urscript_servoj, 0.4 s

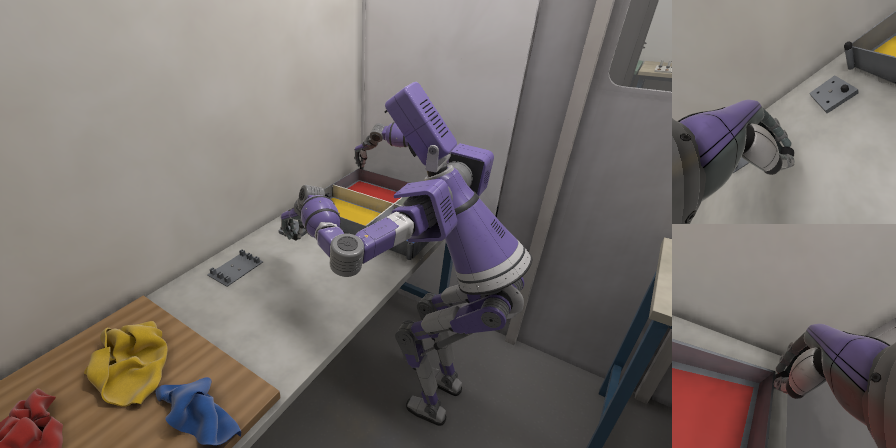R joints 126 53 -96 64 73 -55 35, 686 -417 893, 0 0 -100, 96 -29 1, 9, tips 15 35 124, 22 57 124, 4 62 126, -13 54 122. L joints 100 80 -58 119 70 -71 38, 503 323 931, -1 0 -100, -100 4 1, 11, tips 15 -33 124, 21 -60 125, 4 -59 126, -13 -54 122. Torso joints 327. Base. Camera -372 1278 1760, 50 -69 -52, -82 -58 -2
servoj([2.1990, 0.9303, -1.6745, 1.1213, 1.2708, -0.9644, 0.6030]) # right
rq_move(230) # right
set_thumb([0.015, 0.035, 0.124]) # right
set_index([0.022, 0.057, 0.124]) # right
set_middle([0.004, 0.062, 0.126]) # right
set_ring([-0.013, 0.054, 0.122]) # right
servoj([1.7540, 1.3975, -1.0159, 2.0849, 1.2157, -1.2317, 0.6607]) # left
rq_move(225) # left
set_thumb([0.015, -0.033, 0.124]) # left
set_index([0.021, -0.060, 0.125]) # left
set_middle([0.004, -0.059, 0.126]) # left
set_ring([-0.013, -0.054, 0.122]) # left
set_torso([0.327])
set_base([0.000, 0.000, 0.0000])

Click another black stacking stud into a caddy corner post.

servoj([2.1912, 0.9286, -1.6737, 1.1178, 1.2693, -0.9584, 0.6038]) # right
rq_move(255) # right
set_thumb([0.015, 0.051, 0.118]) # right
set_index([0.021, 0.050, 0.122]) # right
set_middle([0.005, 0.049, 0.120]) # right
rq_move(255) # left
set_thumb([0.017, -0.052, 0.118]) # left
set_index([0.020, -0.047, 0.120]) # left
set_middle([0.004, -0.052, 0.122]) # left
